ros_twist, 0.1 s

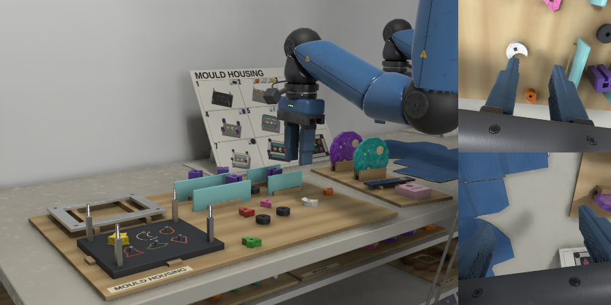R 485 -272 142, 0 0 -100, 0 100 0, 94. L 402 182 109, 0 1 -100, 99 -14 0, 36. Base. Camera -318 960 345, 75 -62 -21, -63 -77 1

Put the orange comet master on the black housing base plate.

right_twist: {linear: {x: 0.000, y: 0.000, z: 0.000}, angular: {x: 0.00, y: 0.00, z: 0.00}}
right_gripper: {position: 0.094}
left_twist: {linear: {x: -0.004, y: -0.247, z: -0.052}, angular: {x: -0.02, y: -0.02, z: -0.04}}
left_gripper: {position: 0.036}
cmd_vel: {linear: {x: 0.000, y: 0.000}, angular: {z: 0.00}}
